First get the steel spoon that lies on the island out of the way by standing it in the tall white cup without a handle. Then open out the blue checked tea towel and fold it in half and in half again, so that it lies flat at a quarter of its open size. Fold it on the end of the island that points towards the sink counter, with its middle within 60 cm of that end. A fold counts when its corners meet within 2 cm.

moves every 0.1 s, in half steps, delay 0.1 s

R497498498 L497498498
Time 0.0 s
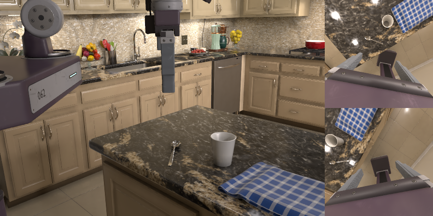C517 R503537412500600500498500400110e451438391 L500524491500600500498500400110e442432476

R497502498 L497502498
R498510499e500512500 L498510499e500512500
R498522499e500524500 L498520499e500524500
R498532499e498534499 L498532499e498536499
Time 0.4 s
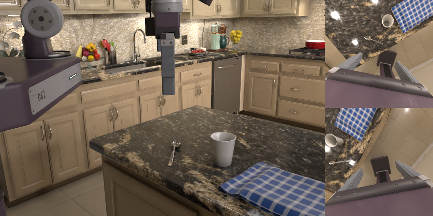C517 R503540412500600500498500400110e452441391 L500527491500600500498500400110e443434476

R497542498e500540500 L498542499e500540500
R497550498e502544501 L497550498e502544501
R498550499e502544501 L497548498e502544501
R498544499e500544500 L497542498e500542500
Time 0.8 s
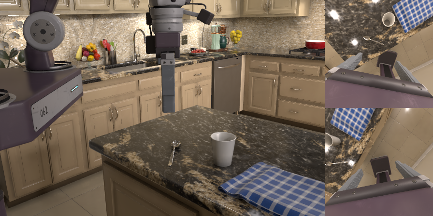C517 R503550412500600500498500400110e452450391 L500537491500600500498500400110e443443476

R498540499e498542499 L497540498e500542500
R497540498e498542499 L497540498e500542500
R497540498e500542500 L497542498e500542500
R498542499e500542500 L498542499e500542500
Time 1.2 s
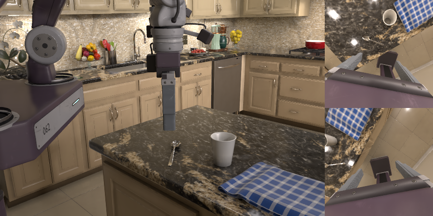C517 R503559412500600500498500400110e452459391 L500546491500600500498500400110e443452476

R498540499e500542500 L498538499e500542500
R498540499e498542499 L498538499e498542499
R497540498e498542499 L497540498e498542499
R497540498e498542499 L497540498e500542500
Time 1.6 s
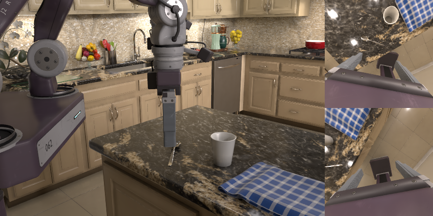C517 R503568412500600500498500400110e452468391 L500555491500600500498500400110e443461476

R498538499e500542500 L498538499e500542500
R498540499e500542500 L498540499e500542500
R498540499e500542500 L497540498e500542500
R497540498e500542500 L497540498e498542499
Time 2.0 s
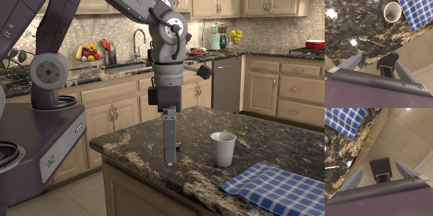C517 R503577412500600500498500400110e452477391 L500564491500600500498500400110e443470476

R497540498e498542499 L498540499e500542500
R498536499e498542499 L498536499e498542499
R498528499e495538497 L497528498e496540500
R498516499e497524498 L497516498e497526498
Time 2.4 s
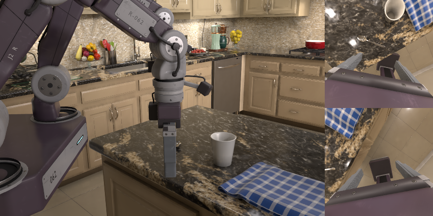C517 R503585412500600500498500400110e452486391 L500572491500600500498500400110e443479476

hold
hold
hold
hold
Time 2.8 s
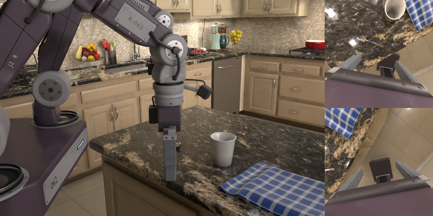C517 R503585412500600500498500400110e451487391 L500573491500600500498500400110e442480476

L502522501503532502460
L505546503505562503460
R498500499 L506556506506576506460
L508554507508576507460
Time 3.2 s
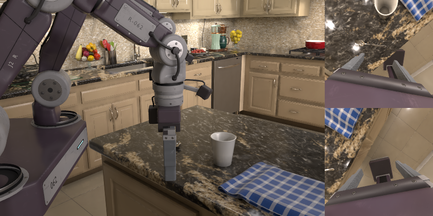C517 R503586412500600500498500400110e451487391 L501581492498600503462502407070e447483477

L508554507509576505460
L506554506507576504500
L504554505507576504500
L506552506507576504500
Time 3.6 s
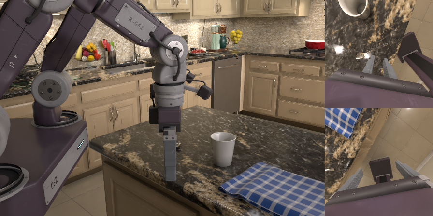C517 R503586412500600500498500400110e451487391 L503593493497599510419504442030e455486477

L508552507507576504500
L510554506507576504500
L509554505506576506500
L507548504507570504500
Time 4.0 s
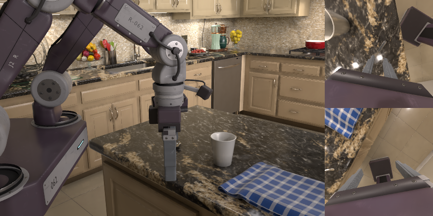C517 R503586412500600500498500400110e452487391 L505605495500599515400501495030e462491477

L503528502504544500500
L500508500503516499500
L497498501500502500500
L498498499500500500500
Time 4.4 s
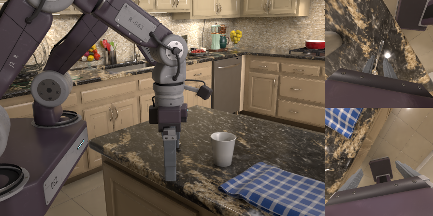C517 R503586412500600500498500400110e451487391 L506609495502599517401500515030e464493477

hold
hold
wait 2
L496498500
L496496500
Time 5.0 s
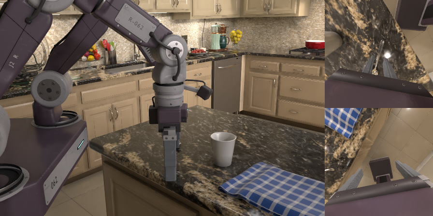C517 R503586412500600500498500400110e451487391 L506609495502599517401500515030e464493477

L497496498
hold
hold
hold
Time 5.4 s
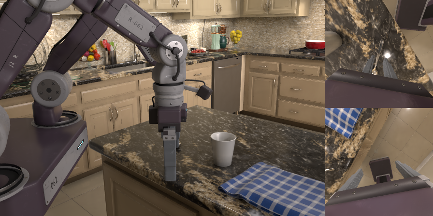C517 R503586412500600500498500400110e451487391 L506608495502599517401500515030e463492477

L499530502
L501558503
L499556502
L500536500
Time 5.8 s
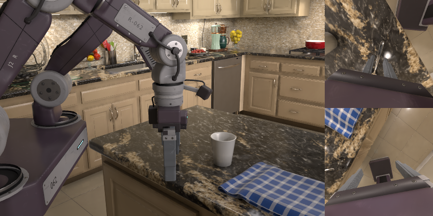C517 R503586412500600500498500400110e451487391 L506617496502599517401499515030e469498478

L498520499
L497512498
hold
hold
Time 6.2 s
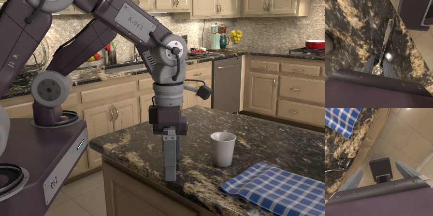C517 R503585412500600500498500400110e451487391 L506620496503598517401500515029e470499478

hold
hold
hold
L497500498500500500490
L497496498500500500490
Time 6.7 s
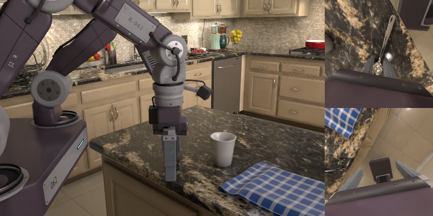C517 R503586412500600500498500400110e452487391 L506620496503598517401500515030e470499478

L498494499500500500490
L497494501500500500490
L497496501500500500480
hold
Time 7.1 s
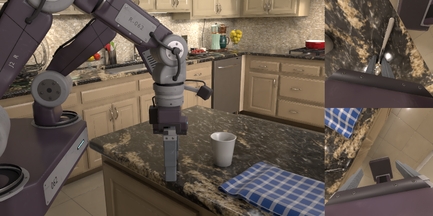C517 R503586412500600500498500400110e451487391 L506620496503599517401500515015e470499478

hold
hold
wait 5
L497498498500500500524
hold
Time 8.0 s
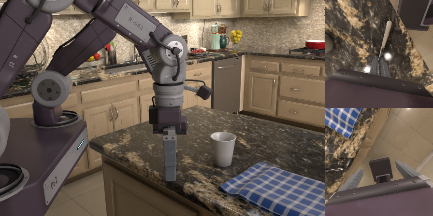C517 R503586412500600500498500400110e451487391 L506620496503599517401500515006e470499478

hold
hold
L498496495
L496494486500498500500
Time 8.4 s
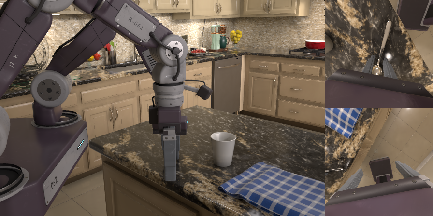C517 R503586412500600500498500400110e451487391 L506619495503599517401500515030e470499478

L492494468
L485494444
L484498438
L487504449
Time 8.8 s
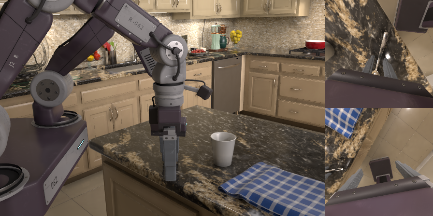C517 R503586412500600500498500400110e451487391 L504619486503598517401500514030e469497472

L491506467
hold
hold
L497500501
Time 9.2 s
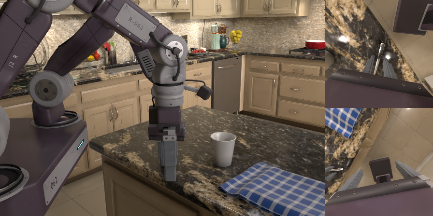C517 R503586412500600500498500400110e451487391 L503620482502598517401500514030e469497470

hold
L498500499500500500482
hold
hold
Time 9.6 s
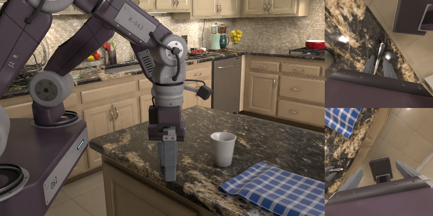C517 R503586412500600500498500400110e451487391 L503620482502599517401500514011e469497470

hold
L498498499500500500488
hold
hold
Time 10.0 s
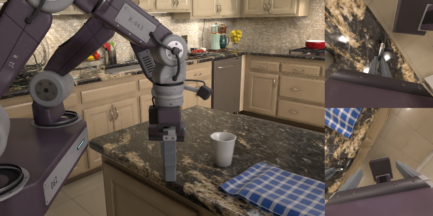C517 R503586412500600500498500400110e451487391 L503620482502599517401500514009e469498470

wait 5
L498490499
L498478499
L500456500501490498500
L502432501501476498500
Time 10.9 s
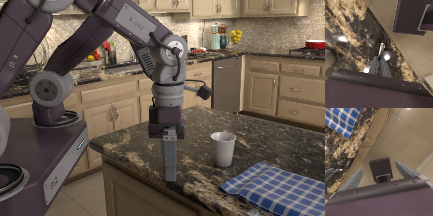C517 R503586412500600500498500400110e451487391 L503615482502599517401500512009e467495470

L508414502497452501500
L519406503493426501500
L524414502491418500500
L527432501490428497500
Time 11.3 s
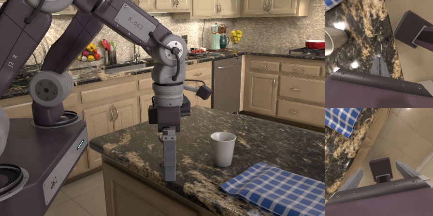C517 R503586412500600500498500400110e452487391 L507597483496599513406501466002e460489472

L525446500490436494500
L525452500488440493500
L527454501489442491500
L532454504489444487500
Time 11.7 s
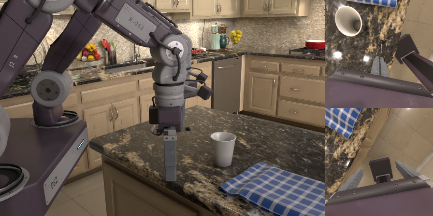C517 R503586412500600500498500400110e451487391 L513586483498600502430500428002e458488475

L538456505489444483500
L540458506490444481500
L554452510490434474500
L579440514490416460500
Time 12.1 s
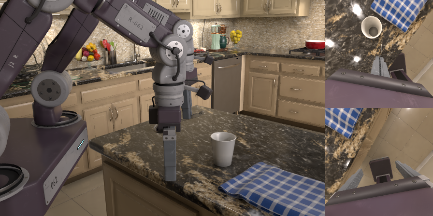C517 R503586412500600500498500400110e451487391 L522577485513599497468501405002e455486477

L596436521495408451500
L597442527504412447500
L594450529510422449500
L587460525516436451500
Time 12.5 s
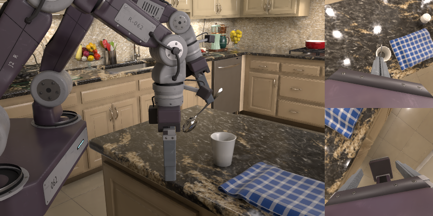C517 R503586412500600500498500400110e451487391 L542565491544588516532501405002e452485474

L579468523521448454500
L572478519522458460500
L564484517522468464500
L550492514520480472500
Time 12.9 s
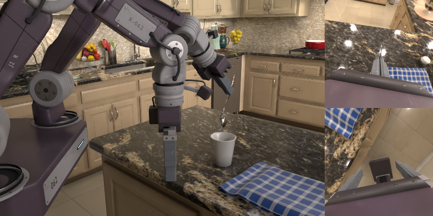C517 R503586412500600500498500400110e451487391 L558561496557570544562500421002e460490468

L535498508515490481500
L517500503509496491500
hold
hold
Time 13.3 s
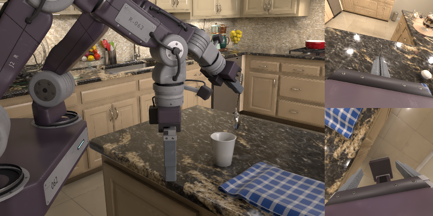C517 R503586412500600500498500400110e451487391 L563561497559562552566500425002e464493466

hold
L497498501
L494498499
L479498488
L463498480
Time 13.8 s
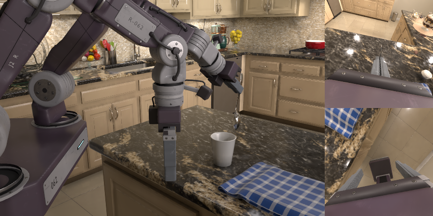C517 R503586412500600500498500400110e451487391 L562561497560562552565500424002e463492466

L456500476
L458512477
L470542483
L484570491
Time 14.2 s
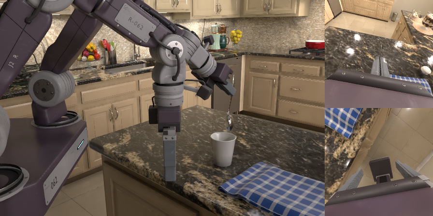C517 R503586412500600500498500400110e451487391 L554563492560561552565500424002e460489464

L494582494
L494578494
L490562494
L490546494
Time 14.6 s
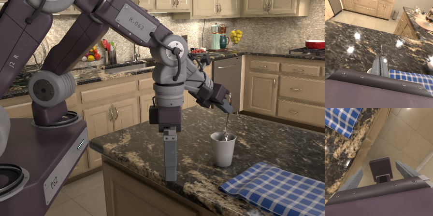C517 R504586412500600500498500400110e451487391 L553580491559561552566500424002e466495462

L491530495
L497518498
L506510506
L515508515
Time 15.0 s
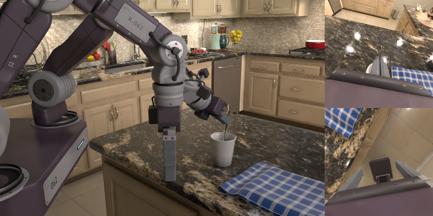C517 R503586412500600500498500400110e451487391 L552586490560562552565500424002e469498462

L518508517
L515506515
L507502508
hold
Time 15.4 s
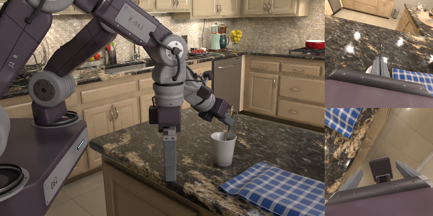C517 R503586412500600500498500400110e451487391 L556588494559562552565500424002e471500464

hold
L498496499501500498526
hold
hold
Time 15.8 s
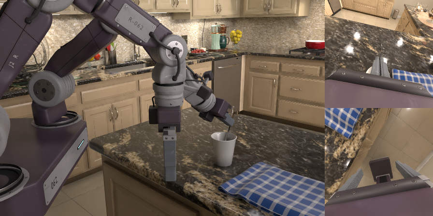C517 R503586412500600500498500400110e451487391 L556588494560561552565500424002e471500464

hold
L498498499500500500505
hold
L498498499500500500533
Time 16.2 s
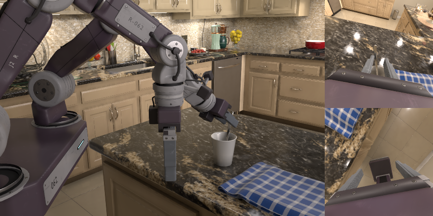C517 R503586412500600500498500400110e451487391 L556588494560561552565500424033e471500464

L489490491
L475476479500500500540
L459484463494500506540
L449512449488500514515
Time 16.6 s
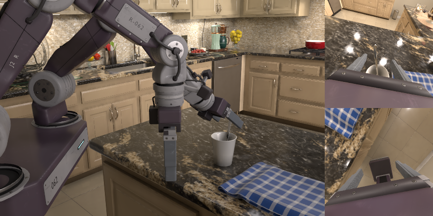C517 R503586412500600500498500400110e451487391 L553585491560562551565500424106e468496462

L443534441482498520500
L442542440481498522500
L457532453486500517500
L478514478
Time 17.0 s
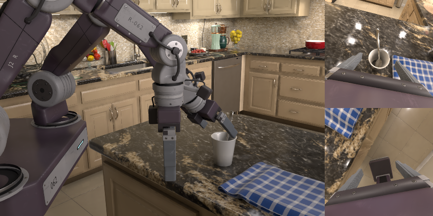C517 R503586412500600500498500400110e452487391 L542592479551574544566500425110e465494459

hold
hold
L497500501499500502500
hold
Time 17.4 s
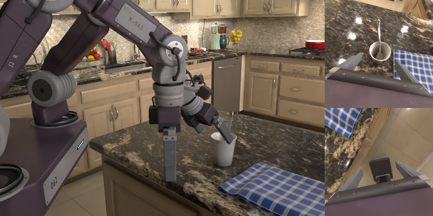C517 R503586412500600500498500400110e451487391 L541593478549576543566500425110e465494459

L503506504
L525528521
L546552537
L548560541
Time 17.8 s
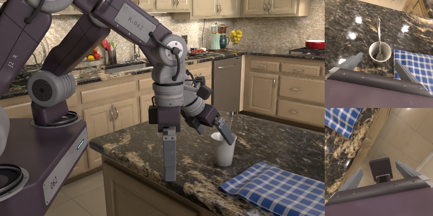C517 R503586411500600500498500400110e451487391 L544597481548577542566500425110e471500460

L539554533498500499491
L522536522
L510520510501502498500
L503506504
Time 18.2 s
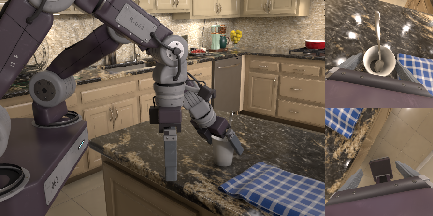C517 R504586412500600500498500400110e451487391 L552608487548577542566500425101e477507463

hold
hold
L500500500500500500485
hold
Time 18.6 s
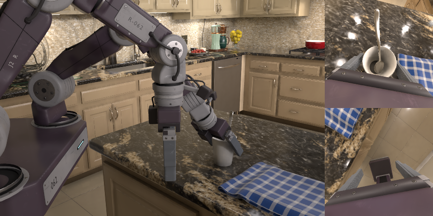C517 R503586412500600500498500400110e451487391 L552608487548577542565500424088e477508463

hold
L496498500501500498480
hold
L498496499500500500500
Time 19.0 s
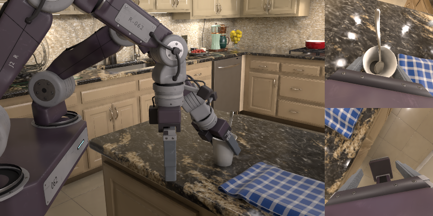C517 R503586412500600500498500400110e451487391 L552608487549576542565500424081e477508463

hold
hold
hold
hold
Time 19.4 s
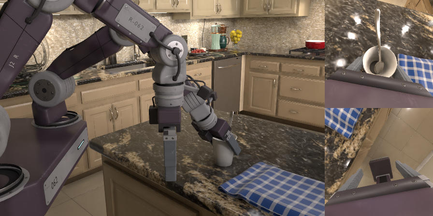C517 R503586412500600500498500400110e451487391 L552608487549577542565500424081e477508463

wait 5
L492486502500498500500
L485474506500494500500
L465464517500484500500
L442462530500476500500
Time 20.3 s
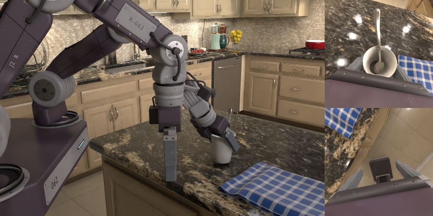C517 R503586412500600500498500400110e451487391 L549604489546577545569500428081e475504463

L413468545500464500500
L389476560500452500500
L373484569502442501500
L362490575502438501500
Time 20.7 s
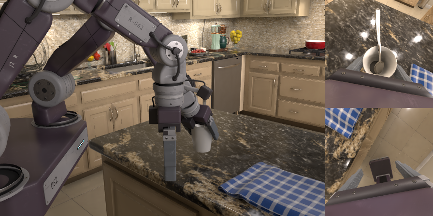C517 R503586412500600500498500400110e451487391 L528599501530577557589499454081e468496465

L354496577501436503500
L347498577501432503500
L344498578502432501500
L344498576502432501500
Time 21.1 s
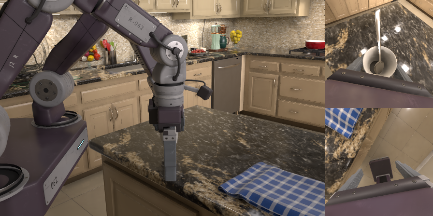C517 R503586412500600500498500400110e451487391 L497599517501577564600499499081e463492472

L345498574502432501500
L347500570501432503500
L356506566501436503500
L366510560502440501500
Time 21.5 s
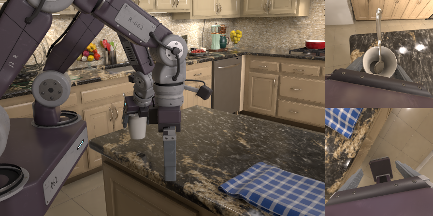C517 R503586412500600500498500400110e451487391 L465600532471577557589500545081e459490484

L380514552502448501500
L396518543502454501500
L420520533502464501500
L441520524502474501500
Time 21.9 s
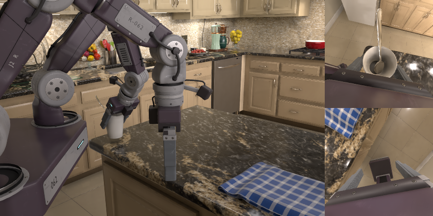C517 R503586412500600500498500400110e452487391 L444604542454577544569500572081e456493497

L463516514502484501500
L478514506502492501500
L490510501500496500500
L497506498
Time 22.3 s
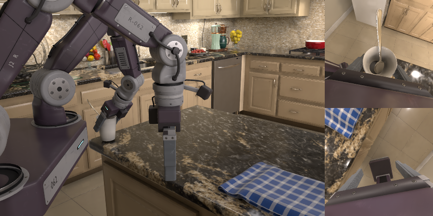C517 R503586412500600500498500400110e452487391 L438608545450576540563500578081e456496502

hold
hold
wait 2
L498498499500500500512
hold
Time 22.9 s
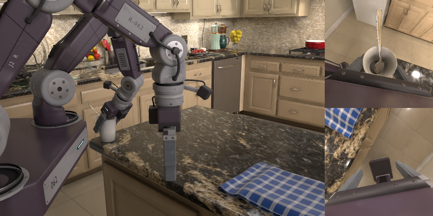C517 R503586412500600500498500400110e452487391 L438608544450577540563500578081e456496503

hold
L499500497
L499500497500500500517
hold
